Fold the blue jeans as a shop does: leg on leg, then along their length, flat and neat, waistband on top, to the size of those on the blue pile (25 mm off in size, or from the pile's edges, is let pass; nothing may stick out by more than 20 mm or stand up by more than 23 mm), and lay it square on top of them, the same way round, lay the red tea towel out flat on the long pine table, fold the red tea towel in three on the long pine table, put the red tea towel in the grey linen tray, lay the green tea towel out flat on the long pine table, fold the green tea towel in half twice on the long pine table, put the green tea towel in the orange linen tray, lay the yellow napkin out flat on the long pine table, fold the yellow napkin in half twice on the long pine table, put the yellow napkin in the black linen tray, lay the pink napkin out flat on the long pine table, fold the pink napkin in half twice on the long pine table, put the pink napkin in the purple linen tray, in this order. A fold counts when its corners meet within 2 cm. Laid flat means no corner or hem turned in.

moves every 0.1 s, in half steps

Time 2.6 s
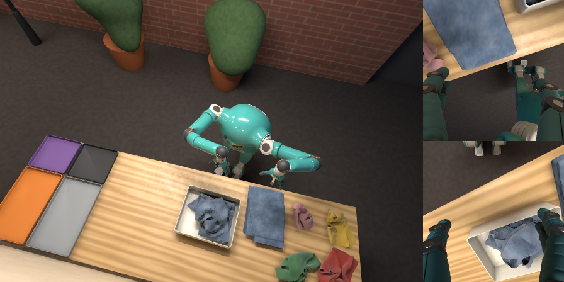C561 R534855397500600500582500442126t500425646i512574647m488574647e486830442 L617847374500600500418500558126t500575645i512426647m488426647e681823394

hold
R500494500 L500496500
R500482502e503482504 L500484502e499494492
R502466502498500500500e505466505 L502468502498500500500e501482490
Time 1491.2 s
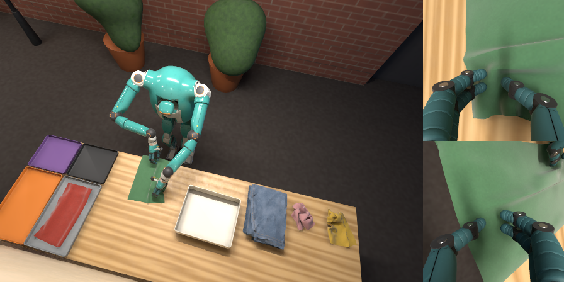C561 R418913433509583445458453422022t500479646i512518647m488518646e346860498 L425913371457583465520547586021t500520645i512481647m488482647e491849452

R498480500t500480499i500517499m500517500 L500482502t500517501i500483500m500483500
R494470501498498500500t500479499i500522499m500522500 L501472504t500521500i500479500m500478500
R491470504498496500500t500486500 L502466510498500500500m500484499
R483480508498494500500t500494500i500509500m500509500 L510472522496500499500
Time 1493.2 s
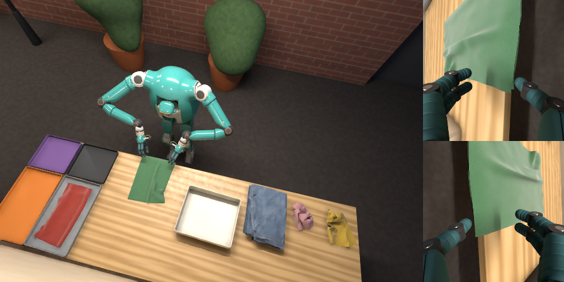C561 R397907446519570431483433428066t500458645i512541647m488541647e321853522 L451907433453570447517567572066t500542646i512459647m488459646e552862475

hold
hold
hold
hold
R500506500 L498506500
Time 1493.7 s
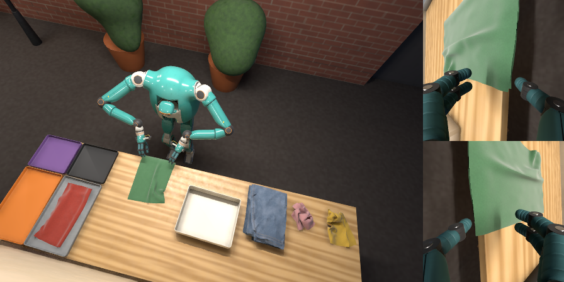C561 R397908446519569431483433428066t500458645i512541647m488541647e321854522 L451908434453570446517567572066t500542646i512459647m488459646e553863476

R500510500 L496510501
R498516500e506528517 L496516501
R496520499e512546530 L496520499
R493526498e512550532 L497526497
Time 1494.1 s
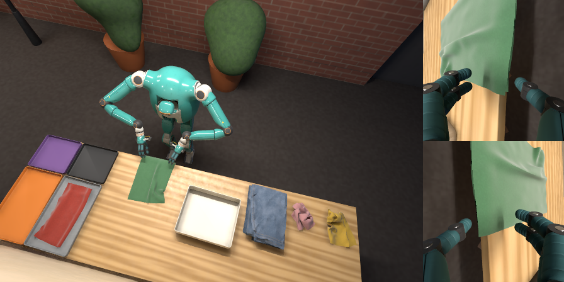C561 R396911446519570431483433428066t500458645i512541647m488541647e323859526 L450911434453570447517567572066t500542646i512459647m488459646e552865476

R492528492e513546530 L496528493
R493530489e518544522 L497528486
R496526484e518536516 L497524478
R497520478e515522501 L496520474
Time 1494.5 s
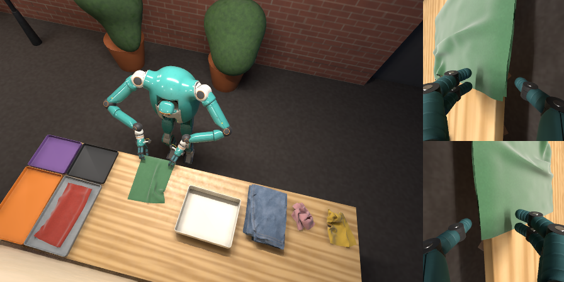C561 R395917443519570431483433428066t500458645i512541647m488541647e326868531 L449917430453570446517567572066t500542646i512459647m488459646e550867477

R495508472 L495510470
R492502477 L497502478
R495494487 L497494486
R497484497 L499484494
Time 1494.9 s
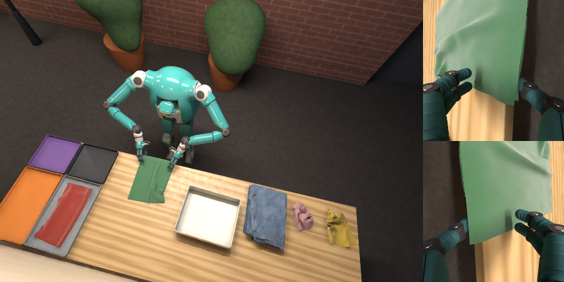C561 R394917439519570431483433428066t500458645i512541647m488541647e327868529 L448917426453570447517567572066t500542646i512459647m488459646e548867475

R500478500 L498480500
R500478500 L500480502
R500484500500500502500 L500484502
L500490500
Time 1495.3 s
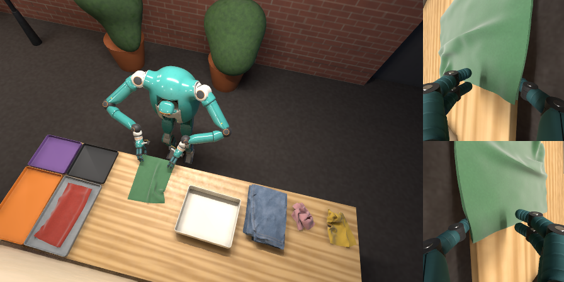C561 R394913439519570431483433428066t500458645i512541647m488541647e326866528 L448913426453570447517567572066t500542646i512459647m488459646e549865474

R500498500
hold
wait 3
R501502506t500504500i500496500m500496500 L501502506t500496500i500504500m500504500
R503504512t500512500i500488500m500488500 L503504512t500488500i500512500m500512500e505508511
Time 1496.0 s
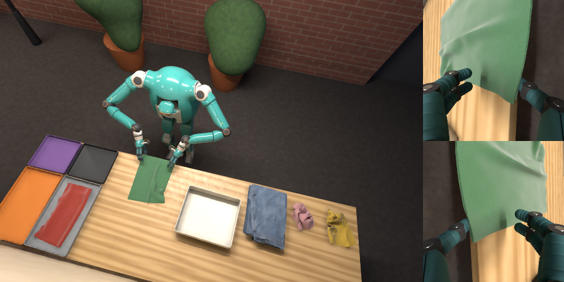C561 R394913440519570431483433428062t500459645i512539647m488539647e326866528 L449913427453570447517567572062t500540646i512461647m488461646e549865474

R503506514t500512500i500488500 L504504516e505510513
R503504512t500512500i500488500m500488500 L503504514t500488499i500512499m500512500
R502502510t500508500 L502502510t500492500i500508500
R501496506t500507499i500495499m500494499 L499496506t500492498i500506499m500505499
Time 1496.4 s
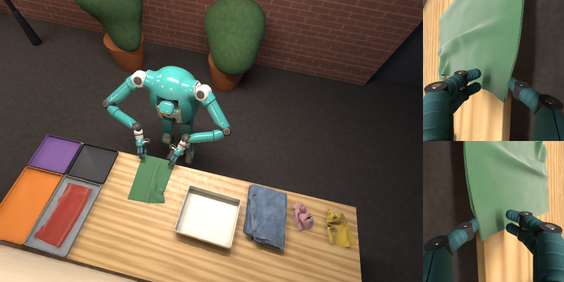C561 R395914442519570431483433428036t500473646i512526647m488526647e326867529 L449914429453570446517567572036t500526645i512474647m488474646e550866476

R500492500t500503500i500497500m500497500 L500492500t500498500i500502500m500502500
R499490494t500506499i500496499m500495499 L499492494t500497500i500504500m500504500
R497492488t500515495i500488497m500488497 L498494490t500493498i500506499m500506499
R497496486t500502500i500499500m500498500 L497496488t500498500i500502500m500502500
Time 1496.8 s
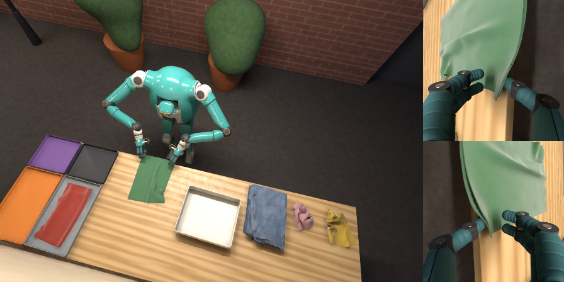C561 R394912441519570431483433428018t500484643i512519645m488518645e325866528 L449912428453570446517567572025t500521644i512479646m488478646e550865475

Rt500508498i500493499m500493499 L498498490t500495499i500504499m500504499
Rt500493503i500503502m500504502 Lt500489497i500509498m500509498
Rt500495502m500503501 Lt500499500i500501500m500501500
Lt500505502i500497501m500498501
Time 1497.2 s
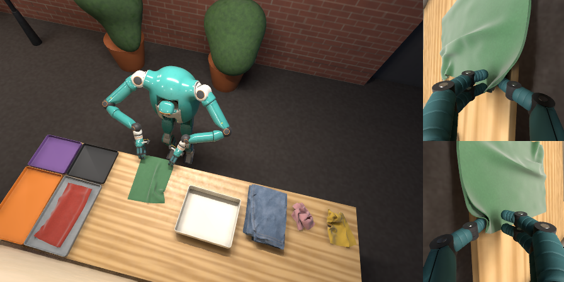C561 R394912440519570431483433428023t500479645i512520646m488520646e325865528 L449912427453570446517567572016t500515643i512483645m488483645e549865474

Lm500495502
hold
hold
hold
Rt500505500i500495500m500495500 L500500502t500495500i500504500m500505500
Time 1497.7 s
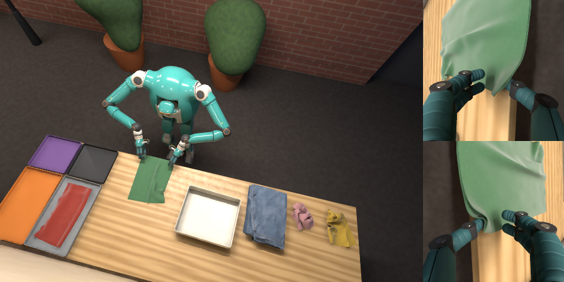C561 R394912440519570431483433428025t500478646i512520647m488521647e325865528 L449912427453570447517567572026t500522646i512479646m488479647e549865474

R500502502 L501500504
Rt500505500i500495500m500495500 L501500504t500495500i500505500m500505500
R501502504t500505500i500495500m500495500 L499502504t500495500i500505500m500505500
R501504504t500505500i500495500m500495500 Lt500495500i500504500m500505500
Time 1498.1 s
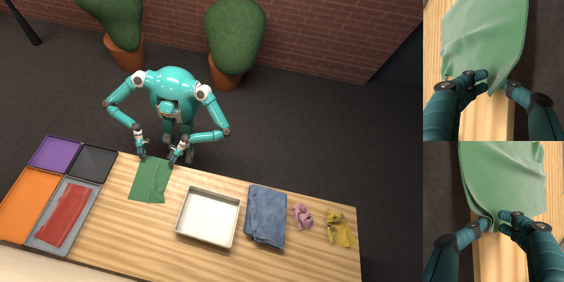C561 R394912441519570431483433428013t500485646i512514647m488515647e325866528 L449912428453570447517567572013t500515646i512485646m488485647e549865475

R501504504t500505500i500495500m500495500 L500504502t500495500i500505500m500505500
R501502504t500505500i500495500m500495500 L503502503t500495500i500505500m500505500
R501502504t500505500i500495500m500495500 L503504503t500495500i500505500m500505500
R500504502t500505500i500495500m500495500 L501502504t500495500i500505500m500505500
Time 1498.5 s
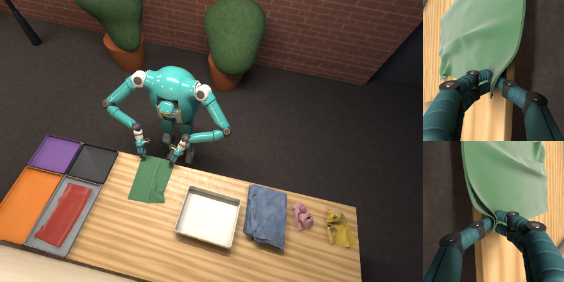C561 R395913442519570431483433428001t500491646i512509647m488509647e325866529 L449913429453570447517567572002t500509646i512490647m488491647e550866475

R500504502t500505500i500495500m500495500 L501504504t500495500i500505500m500506500
R501502504t500505500i500494500m500494500 Lt500494500i500505500m500506500
R501502504t500506500i500494500m500494500 L501504504t500493499i500506500m500507499
R500502502t500506499i500494499m500493499 Lt500497499i500506500m500508499
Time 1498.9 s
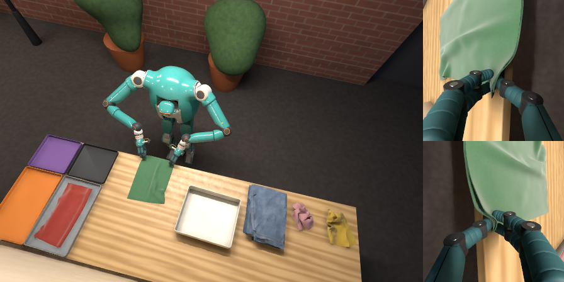C561 R395914442519570431483433428000t500493647i512506648m488507649e325866529 L449914430453570447517567572000t500508647i512492648m488493648e550866476

Rt500513494i500490495m500489495 L501502504i500508499m500505498
R500502500t500523487i500481490m500480490 Lt500486493i500510495m500511494
Rt500530481i500475486m500475486 Lt500475487i500516491m500518490
Ri500476487 Lt500468481i500522487m500524487
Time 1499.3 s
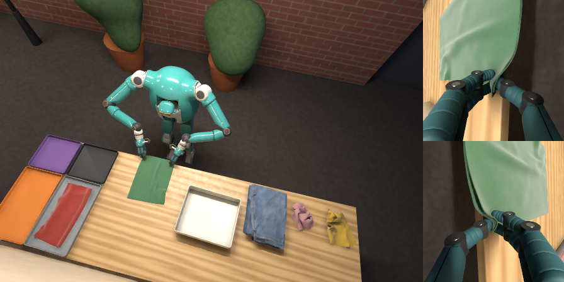C561 R395914442519570431483433428000t500494647i512504648m488506648e326867529 L449914430453570447517567572000t500507647i512494648m488495647e550866476

hold
Li500522488
Lm500522488
hold
R500498500 L500498500
R501490498 L499490496
R500478492 L498478490
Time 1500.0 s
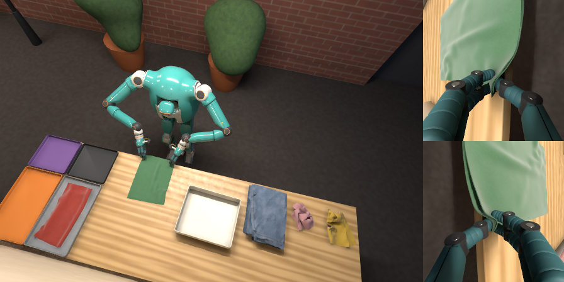C561 R395912442519570431483433428000t500494647i512504648m488506648e325866529 L449912430453570447517567572000t500506647i512494647m488496647e550866476

R497464486 L496462484
R496450483 L496448483
R494434477 L495436481
R494424475 L497426478
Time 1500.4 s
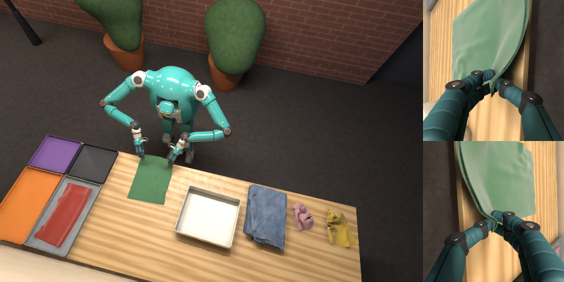C561 R394900438519570431483433428000t500494647i512504648m488506648e324860525 L448900426453570446517567572000t500506647i512494647m488496647e550860471

R495420481 L497420478
R495420487 L496420483
R494416491 L495422487502500500500
R490414492502500500500 L498420490
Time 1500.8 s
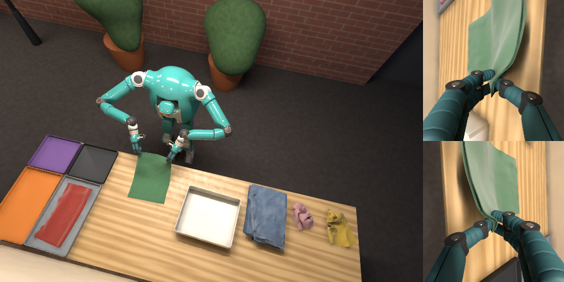C561 R393882435519570431483433428000t500494647i512504648m488506648e321850519 L447883422453570447517566573000t500506647i512494647m488496647e549850465

R492414492 L500418492502500500500
R496416493502500500500 L502416493
R499416496 L503416495502500500500
R500416498502500500500 L503416497
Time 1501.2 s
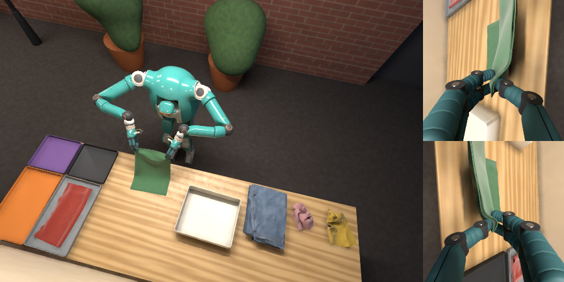C561 R392864434519571432483434427000t500494647i512504648m488505648e320838516 L448865421453571448517566573000t500506647i512494647m488496647e549838461

R501416506504500499500 L501414504504500499500
R502416516506500499500 L500416510506500499500
R504416524506500499500 L503420522506500499500
R508420531506500499500 L508424531506500499500
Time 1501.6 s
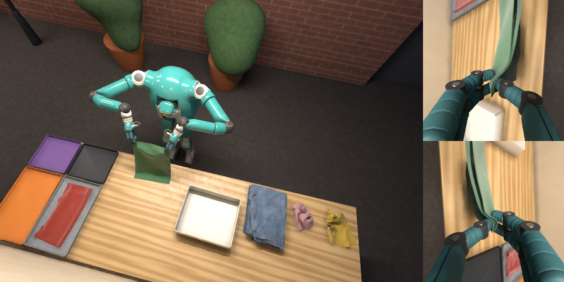C561 R392846438520573434482437424000t500494647i512504648m488505648e320827513 L449847424454573450518563576000t500506647i512494647m488496647e547827458

R512426540508500498500 L512428542508500498500
R516436548510500498500 L514436548512500497500
R516466548510500498500 L510466547510500498500
R512498540508500498500 L506496540508502498500
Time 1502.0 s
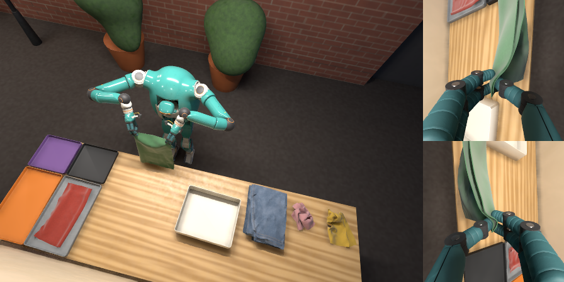C561 R395835448521577439481442421000t500494647i512504648m488505648e320818512 L451837434455577455519557580000t500506647i512494647m488496647e547818458

R509518527506500499500 L503518530
R506524517 L503522520502500500500
R502518508 L502516510
hold
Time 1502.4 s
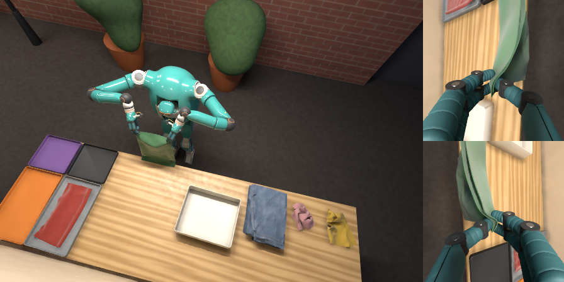C561 R396839451521578441481444420000t500494647i512504648m488505648e319820513 L452840438455578457519556581000t500506647i512494647m488496647e548820459

R500500500
L500500500
hold
hold
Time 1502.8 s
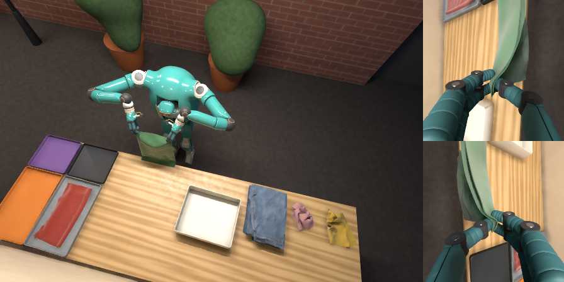C561 R396839451521578441481444420000t500494647i512504648m488505648e319820513 L452840438455578457519556581000t500506647i512494647m488496647e549820459

hold
hold
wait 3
R499490504 L501488504
R499480506502500500500 L502476508502500500500
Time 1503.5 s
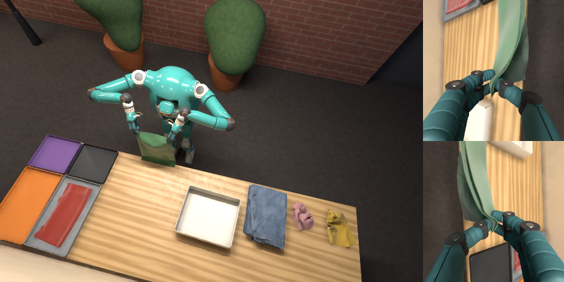C561 R396839451521578441481444420000t500494647i512504648m488505648e319819513 L452839438455578457519556581000t500506647i512494647m488496647e548819459

R501476506 L502470508
R503476505502500500500 L501472506502500500500
R503476505 L501474506
R501478506502500500500 L500476508502500500500
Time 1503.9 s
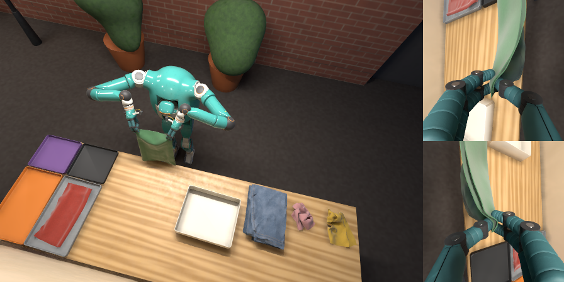C561 R397833453522578442481445419000t500494647i512504648m488505648e320816512 L452833440455579458520555581000t500506647i512494647m488496647e548815459

R499486504 L501484506
R499494502 L500494502
hold
hold
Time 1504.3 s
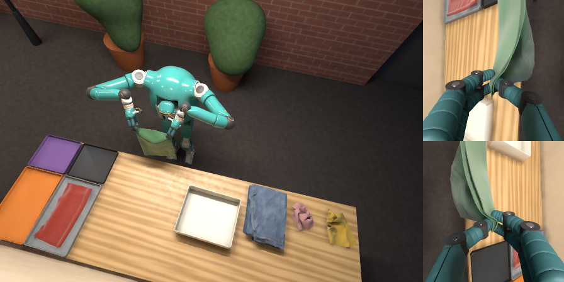C561 R397831453522579442481445418000t500494647i512504648m488505648e320815512 L452831441455579458520554582000t500506647i512494647m488496647e547814458

hold
hold
hold
hold
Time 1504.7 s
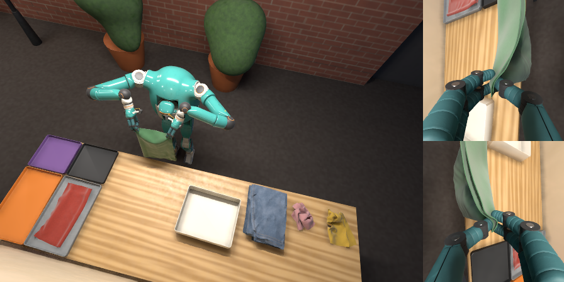C561 R397831453522579442481445419000t500494647i512504648m488505648e320815512 L452831441455579458520554582000t500506647i512494647m488496647e547814458

hold
hold
hold
hold
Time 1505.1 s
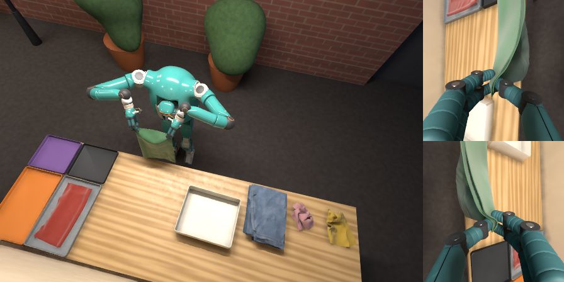C561 R397831453522579442481445419000t500494647i512504648m488505648e320815512 L452831441455579458520554582000t500506647i512494647m488496647e547814458

hold
hold
hold
hold
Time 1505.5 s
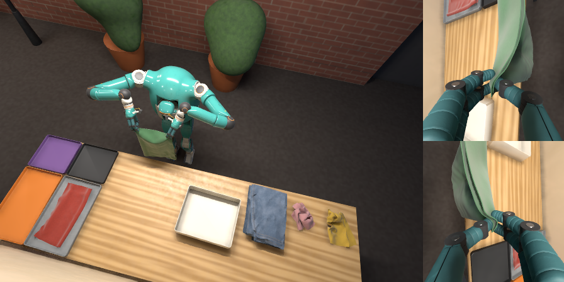C561 R397831453522579442481445418000t500494647i512504648m488505648e320815512 L452831441455579458520554582000t500506647i512494647m488496647e547814458

hold
hold
hold
hold
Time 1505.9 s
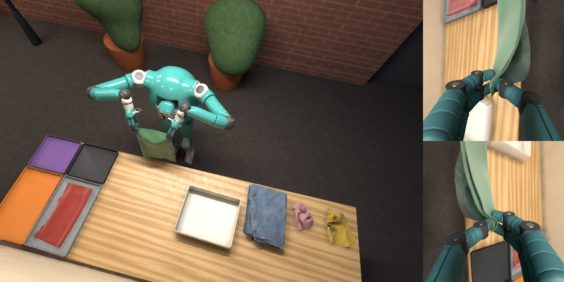C561 R397831453522579442481445418000t500494647i512504648m488505648e320815512 L452831441455579458520554582000t500506647i512494647m488496647e547814458

hold
hold
R501500506502500500500 L501500506502500500500
R501502514506500499500 L505500513506500499500
